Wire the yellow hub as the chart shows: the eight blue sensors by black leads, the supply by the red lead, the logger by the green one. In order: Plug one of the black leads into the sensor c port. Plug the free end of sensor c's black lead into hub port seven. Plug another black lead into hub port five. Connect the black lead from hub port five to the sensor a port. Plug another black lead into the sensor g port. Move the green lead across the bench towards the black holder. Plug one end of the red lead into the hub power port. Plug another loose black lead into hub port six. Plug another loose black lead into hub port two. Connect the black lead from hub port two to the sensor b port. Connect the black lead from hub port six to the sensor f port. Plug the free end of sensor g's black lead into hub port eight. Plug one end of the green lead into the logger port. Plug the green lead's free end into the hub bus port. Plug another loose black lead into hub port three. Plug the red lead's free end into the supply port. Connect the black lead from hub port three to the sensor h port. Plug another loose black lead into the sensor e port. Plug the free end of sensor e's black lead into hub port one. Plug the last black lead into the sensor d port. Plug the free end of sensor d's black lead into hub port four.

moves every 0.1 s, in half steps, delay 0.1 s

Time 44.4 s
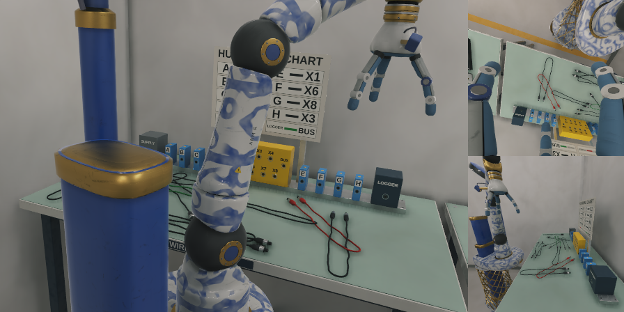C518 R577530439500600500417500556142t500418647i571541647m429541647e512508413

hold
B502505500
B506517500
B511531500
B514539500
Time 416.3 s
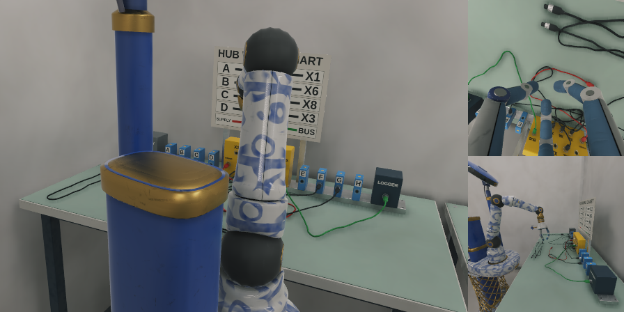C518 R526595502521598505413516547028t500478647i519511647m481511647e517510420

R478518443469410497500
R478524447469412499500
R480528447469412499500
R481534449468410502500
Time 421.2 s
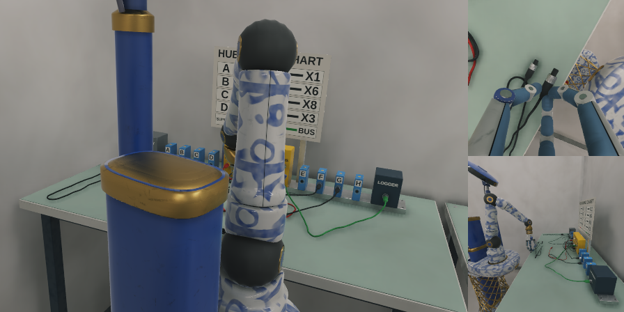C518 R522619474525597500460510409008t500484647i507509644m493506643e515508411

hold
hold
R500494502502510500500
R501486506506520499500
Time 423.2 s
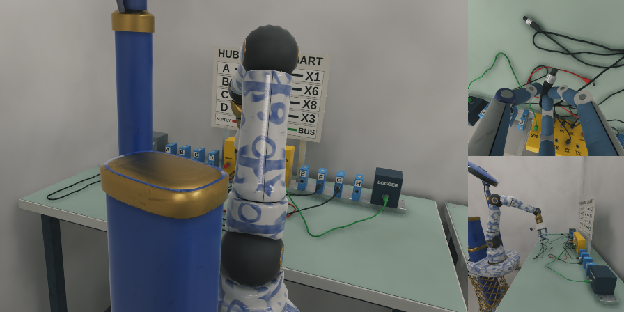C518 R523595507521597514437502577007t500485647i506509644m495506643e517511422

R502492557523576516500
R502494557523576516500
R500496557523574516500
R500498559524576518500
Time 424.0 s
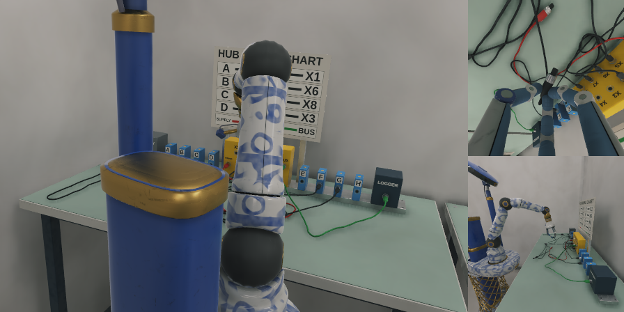C518 R524593530518596522536472589007t500485647i506509644m495506643e517517437

R502504557520576523500
R502506557520574523500
R504508556520574523500
R504510554521574525500
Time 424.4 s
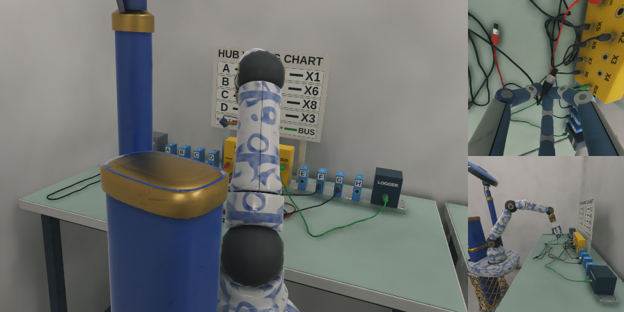C518 R524594542517595527581471552007t500485647i506509644m495506643e515522446

R504512554521572525500
R504514556519574527500
R506520554519574527500
R505524552519570525500
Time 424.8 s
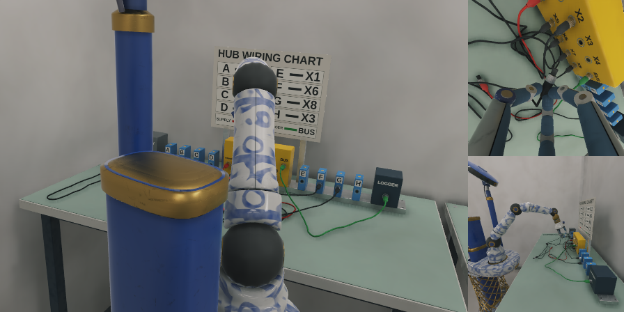C518 R525597556515594532599487492007t500485647i506509644m495506643e513531456

R507530550513548518500
R506536546508526511500
R508534533503510506500
R506526521502504502500t500516492i490489492m508492494
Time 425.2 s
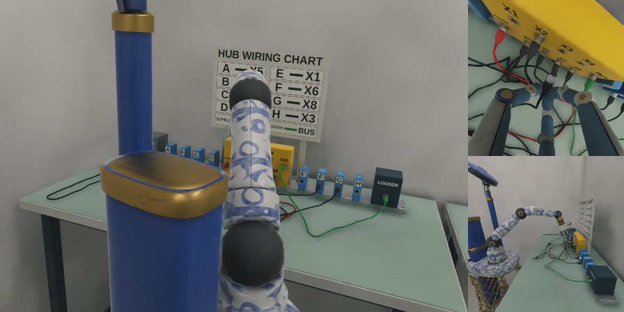C518 R526602565514593534593500463007t500485647i506509644m495506643e513538463

R504514509t500514493i492490494m507493495
Rt500513494m506494496
hold
hold
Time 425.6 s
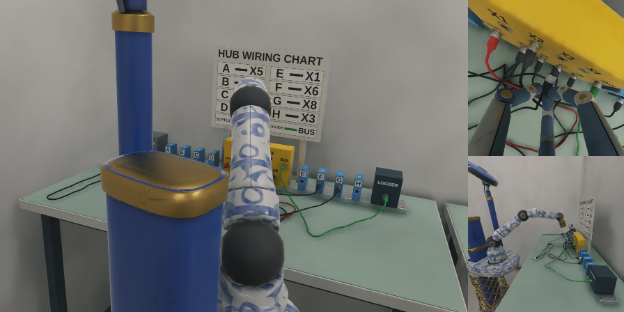C518 R526606568514593535592501461007t500485647i506509644m495506643e513541465

R504496509491502504500
R507492519481506507500
R511496518481508507500t500515492i490489492m508492494
R508498513489504506500t500517491i488488491m510491493
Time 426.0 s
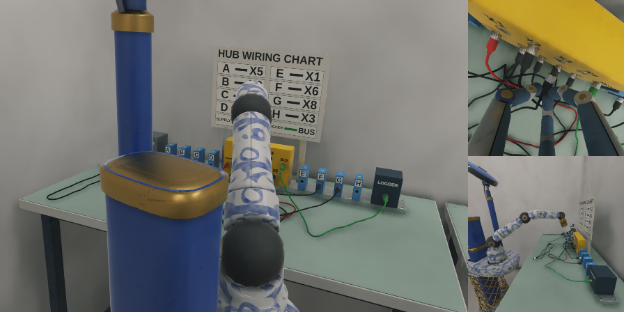C518 R527605570512596527591500459007t500485647i507509644m495506643e516555474

R507498507t500519491i486487490m512490492
R505502503e510554521
R504502501t500517492i488488491m510491493e506540513
Rt500514493i491490493m506493495e503524508
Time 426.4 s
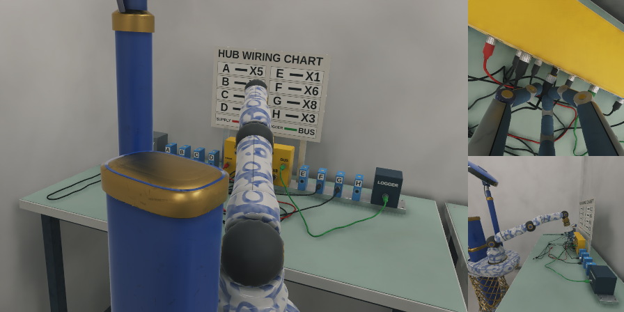C518 R527605571511596524591500458006t500485647i506509645m495506643e518566478

Rm507493495
hold
hold
hold
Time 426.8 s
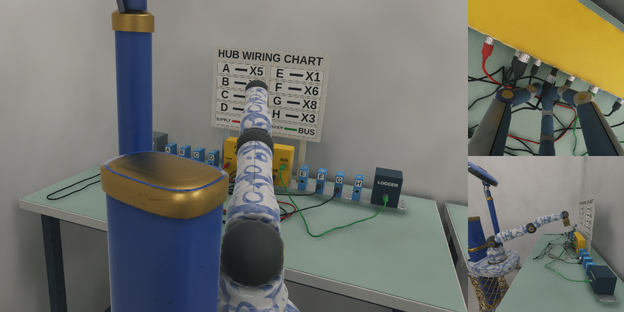C518 R528605572511596524591500458007t500485647i506509645m495506643e518569479

hold
hold
hold
hold
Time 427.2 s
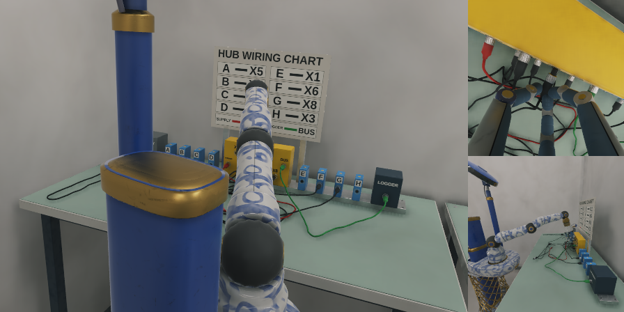C518 R528605572511596524591500458007t500485647i506509645m495506643e518569479

hold
hold
hold
hold
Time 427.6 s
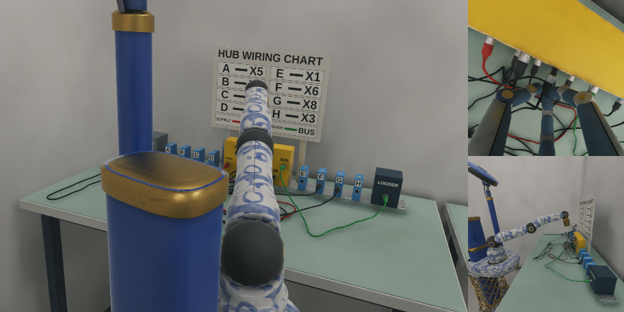C518 R528605572511596524591500458007t500485647i506509645m495506643e518569479

hold
R493498497502500498500e488432478
R487502484504500497500e477374451
R486500470506500497500t500515493i490489493
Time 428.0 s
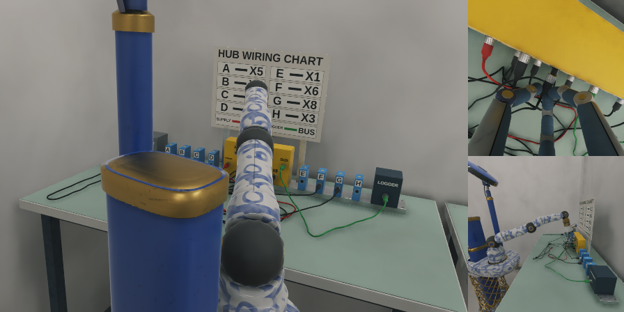C518 R528606572511596524591500458007t500485647i506509645m495506643e518564477

R488500468508500497500t500517491i488488491m510491492
R485502464509500496500t500519490i486487489m512490491
R483502462508500497500
R489500475
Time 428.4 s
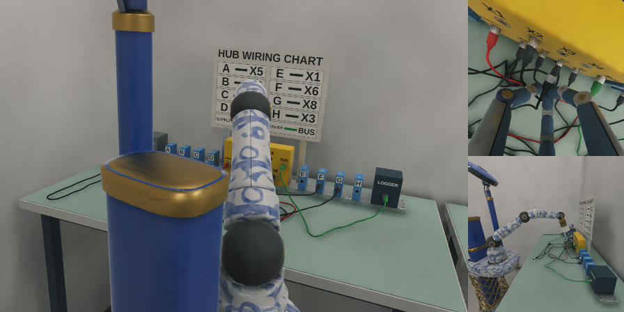C518 R525606565513595529591500458006t500485647i506509645m495506643e513542466

Rt500516492i489489492m509492494
R500500500500502500500t500514493i491490493m507493495
hold
hold
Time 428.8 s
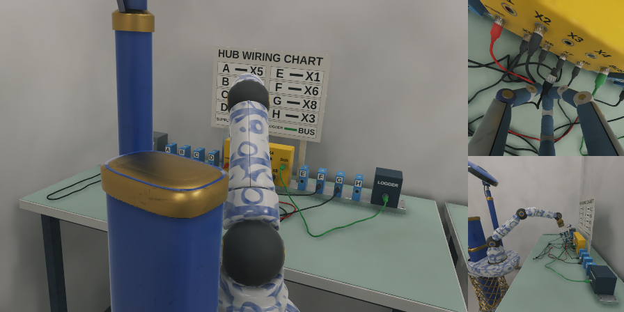C518 R524606562514594531590500457007t500485647i506509645m495506643e511538463

hold
hold
hold
hold
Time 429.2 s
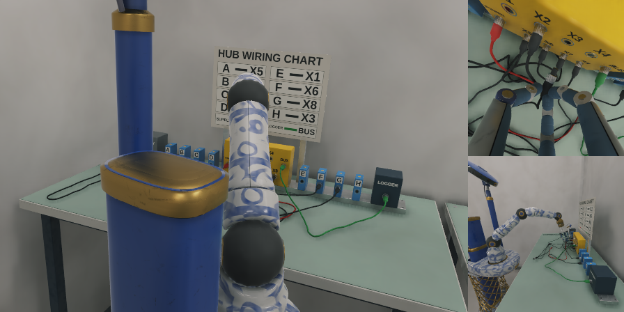C518 R524606562514594531590500457007t500485647i506509645m495506643e511538463

hold
hold
R502500500
hold
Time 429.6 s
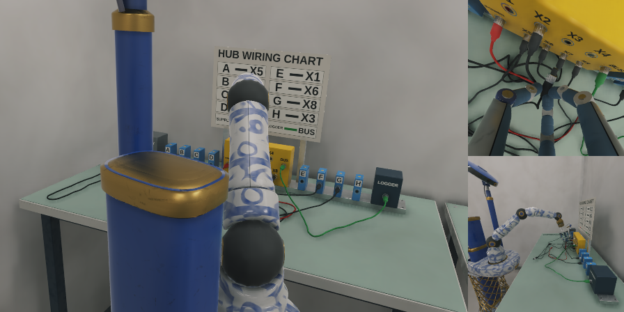C518 R524606562514594531590500457007t500485647i506509645m495506643e511538463

R504500497 B500502500
R507498493 B501504500
R509498492 B501505500
R510500490 B501507500
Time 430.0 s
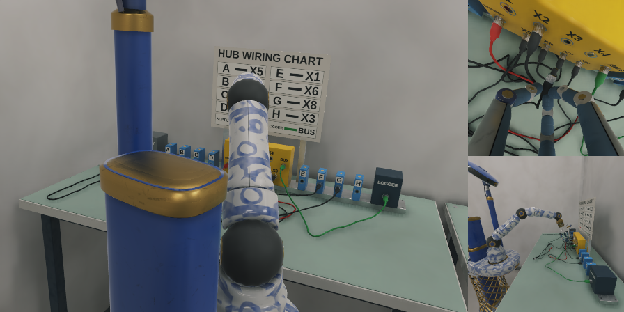C518 R524606562514594531590500457007t500485647i506509645m495506643e511537463

R512500488 B501508500
R512498488 B502510500
R518498485 B502511500
R517498483 B502512500
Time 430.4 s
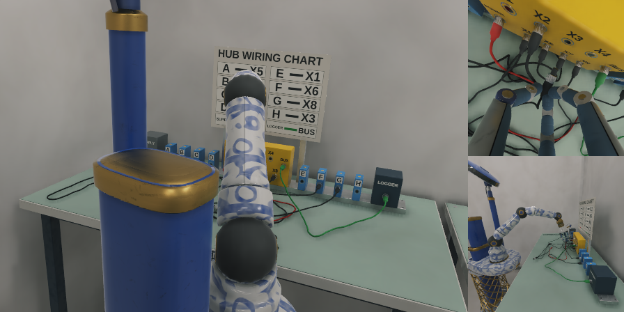C518 R524606562514594531590501457007t500485647i506509645m495506643e510535463

R517500481 B502513500
R521500480 B502514500
R523500482 B503515500
R524498477 B503516500
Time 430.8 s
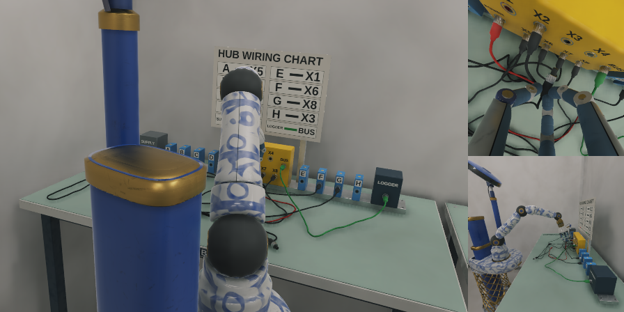C518 R524606562514594531590501457007t500485647i506509645m495506643e507532464

R524500477 B503516500
R522498478 B503516500
R524498477 B503517500
R526498477 B503517500
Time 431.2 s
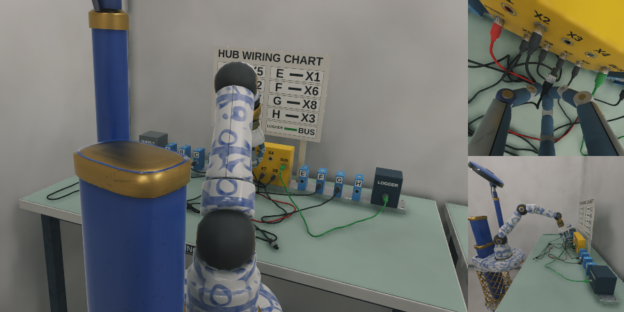C518 R524606562514594531590501457007t500485647i506509645m495506643e504528465

R524500475 B503517500
R526498477 B503517500
R526500477 B503517500
R522500478 B502516500
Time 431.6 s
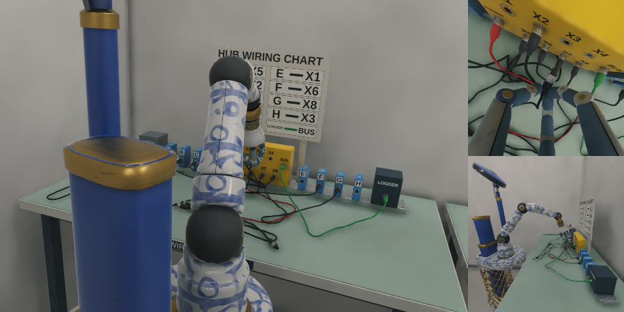C518 R525606562514594531590501457007t500485647i506509645m495506643e500525467

R522498478500498498500 B502515500
R523498480 B502515500
R521500482 B503514500
R519500482 B503513500
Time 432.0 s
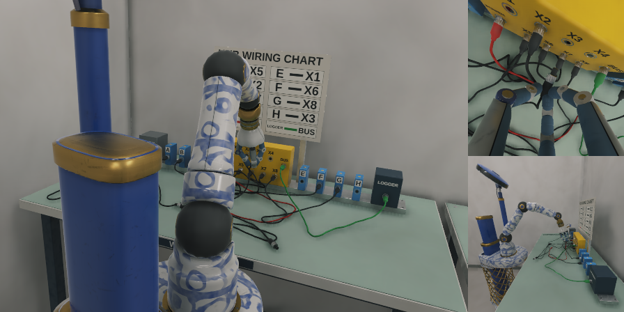C518 R524606562515594531591500457007t500485647i506509645m495506643e497523468

R517500483 B502512500
R516498485 B501511500
R514498485 B501510500
R512500490 B502509500
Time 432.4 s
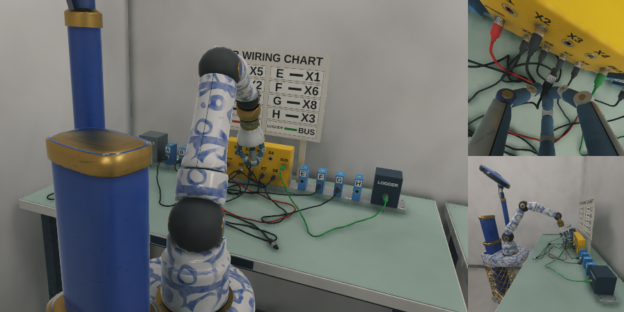C518 R524606562515594531591500457007t500485647i506509645m495506643e495522469

R511500492 B502507500
R509500492 B501505500
R507498493 B500504500
hold
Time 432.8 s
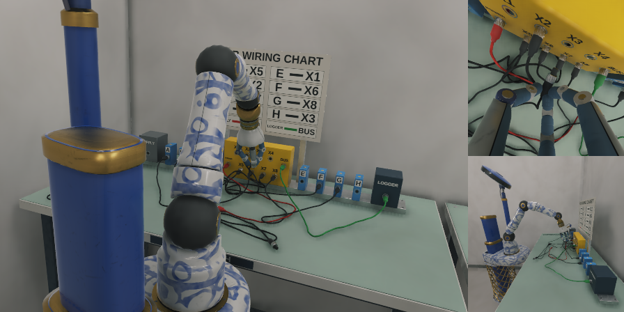C518 R524606563515594531590500457007t500485647i506509645m495506643e494521470

R500500500
hold
hold
hold
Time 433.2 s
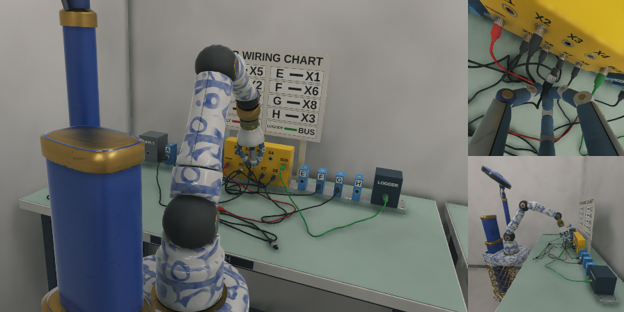C518 R524606562515594531590500457007t500485647i506509645m495506643e493521470

hold
hold
hold
hold
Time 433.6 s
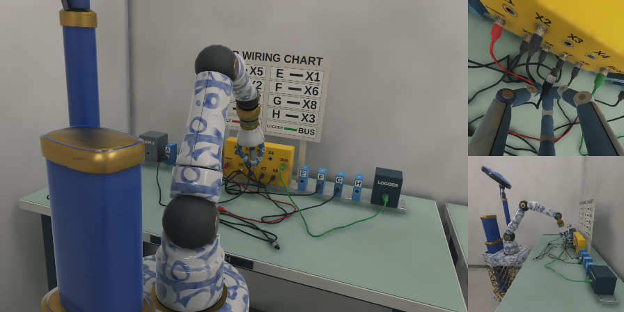C518 R524606562515594531590500457007t500485647i506509645m495506643e493521470

hold
hold
hold
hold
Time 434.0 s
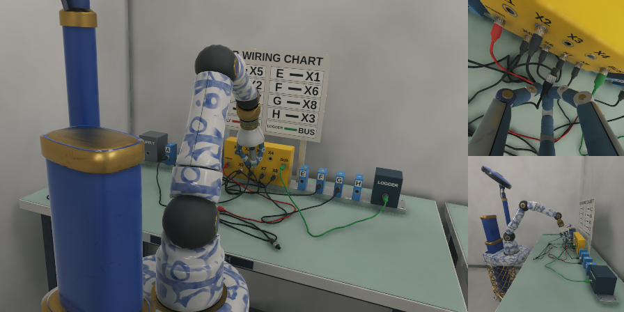C518 R524606562515594531590500457007t500485647i506509645m495506643e493521470

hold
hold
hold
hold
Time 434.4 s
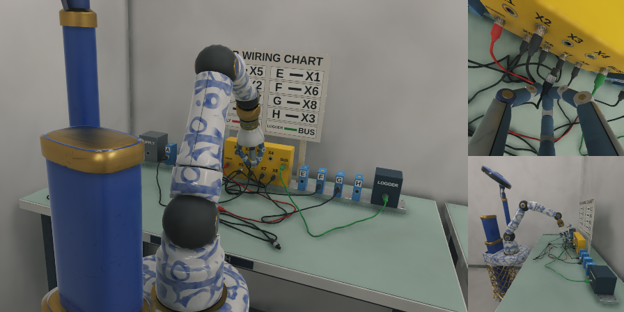C518 R524606562515594531590500457007t500485647i506509645m495506643e493521470

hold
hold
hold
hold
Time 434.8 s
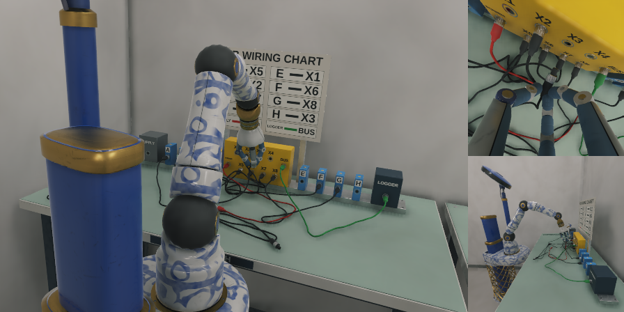C518 R524606562515594531590500457007t500485647i506509645m495506643e493521470

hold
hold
R506498509496500501500
R510496521492500503500
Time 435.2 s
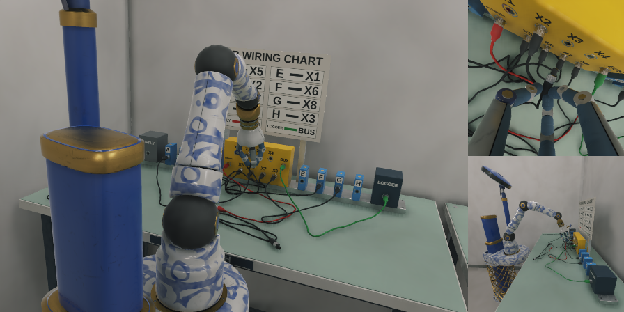C518 R524606563515594531590500457007t500485647i506509645m495506643e493521470

R511498526492500503500
R511496525492500503500
R512496522492502503500
R512498522493502505500
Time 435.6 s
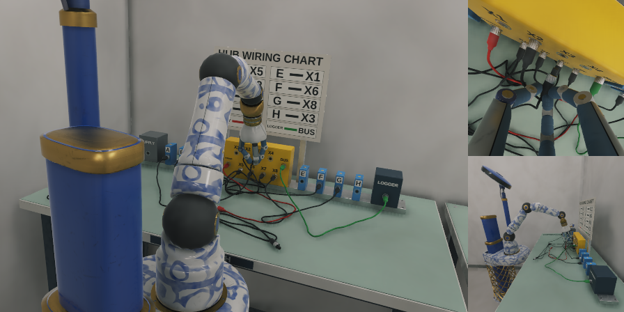C518 R526605567512596525590499457007t500485647i506509645m495506643e495525476

R507498519
R504498513
R504498509
R503500508
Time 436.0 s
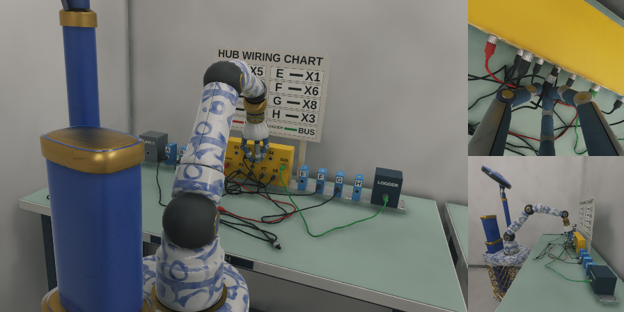C518 R528605571510597522590500457007t500485647i506509645m495506643e497530481

R503500506
R503500504
R503500504
R503498506
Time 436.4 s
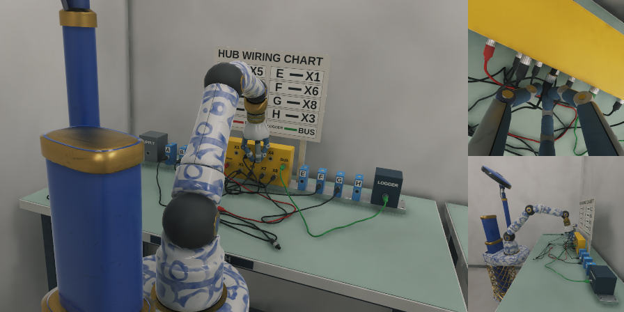C518 R528605572510597522590500457007t500485647i506509645m495506644e498531482

hold
Rt500516492i489489492m509492493
Rt500518491i488488491m511490492
Rt500519490i486487489m513489491
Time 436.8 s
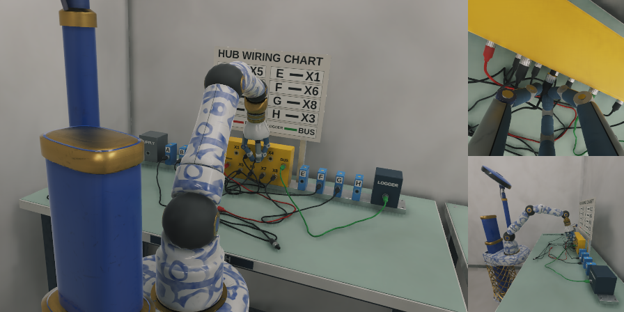C518 R528605572510597522590500457007t500485647i506509645m495506644e498531482

hold
hold
hold
hold
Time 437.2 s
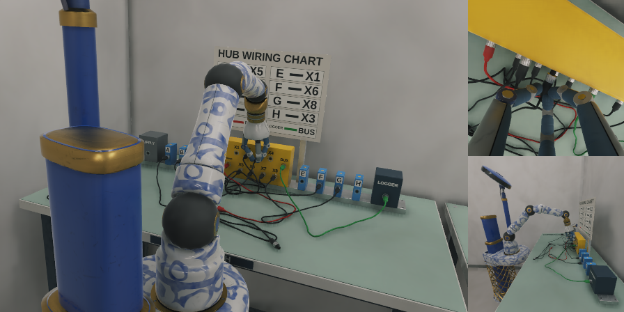C518 R528605572510597522590500457006t500485647i506509645m495506644e498531482

R503498504t500522488i482485486m516488487
R503496506t500527484i477482480m521484482
R505494507t500527483i476481479m522484480
R506496509t500527483i476481478
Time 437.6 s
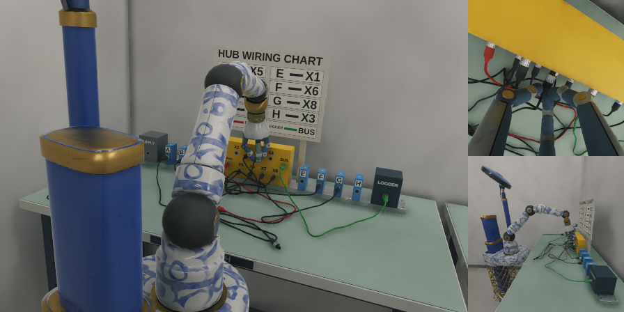C518 R529604573510597522590500457006t500486647i505509645m495507644e498532483

R506498511
R508498513
R509498515
R511496516
